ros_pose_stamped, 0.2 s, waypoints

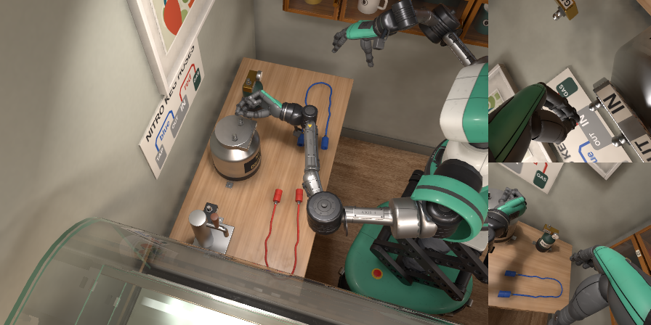R 479 -91 424, 0 0 -100, 100 0 0, 96, tips 15 -12 123, 21 106 124, 4 106 125, -13 107 122, -28 104 102. L 714 187 290, 62 79 -2, -79 62 -1, 0, tips 15 -47 122, 24 -50 125, 6 -48 123, -10 -43 56, -22 -42 51. Base. Camera 191 835 1441, 31 -38 -87, -83 -56 -5
right_pose: {position: {x: 0.4792, y: -0.0908, z: 0.4238}, orientation: {x: -0.707, y: -0.707, z: 0.000, w: 0.001}}
right_gripper: {position: 0.0960}
right_thumb: {thumb_x: 0.0150, thumb_y: -0.0119, thumb_z: 0.1231}
right_index: {index_x: 0.0211, index_y: 0.1056, index_z: 0.1242}
right_middle: {middle_x: 0.0040, middle_y: 0.1062, middle_z: 0.1253}
right_ring: {ring_x: -0.0125, ring_y: 0.1067, ring_z: 0.1216}
right_little: {little_x: -0.0281, little_y: 0.1044, little_z: 0.1022}
left_pose: {position: {x: 0.7137, y: 0.1868, z: 0.2899}, orientation: {x: -0.317, y: 0.640, z: 0.302, w: 0.631}}
left_gripper: {position: 0.0000}
left_thumb: {thumb_x: 0.0152, thumb_y: -0.0473, thumb_z: 0.1218}
left_index: {index_x: 0.0236, index_y: -0.0503, index_z: 0.1249}
left_middle: {middle_x: 0.0057, middle_y: -0.0482, middle_z: 0.1234}
left_ring: {ring_x: -0.0102, ring_y: -0.0433, ring_z: 0.0559}
left_little: {little_x: -0.0219, little_y: -0.0416, little_z: 0.0506}
base: {forward: 0.0000, left: 0.0000, turn_left: 0.000}

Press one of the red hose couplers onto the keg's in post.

right_pose: {position: {x: 0.4785, y: -0.0905, z: 0.4245}, orientation: {x: -0.707, y: -0.707, z: 0.000, w: 0.000}}
left_pose: {position: {x: 0.6687, y: 0.2200, z: 0.3050}, orientation: {x: -0.426, y: 0.661, z: 0.263, w: 0.559}}
left_gripper: {position: 0.0077}
left_thumb: {thumb_x: 0.0150, thumb_y: -0.0328, thumb_z: 0.1249}
left_index: {index_x: 0.0237, index_y: -0.0612, index_z: 0.1260}
left_middle: {middle_x: 0.0060, middle_y: -0.0611, middle_z: 0.1254}
left_ring: {ring_x: -0.0101, ring_y: -0.0403, ring_z: 0.0647}
left_little: {little_x: -0.0209, little_y: -0.0397, little_z: 0.0568}
base: {forward: -0.0003, left: 0.0004, turn_left: 0.000}
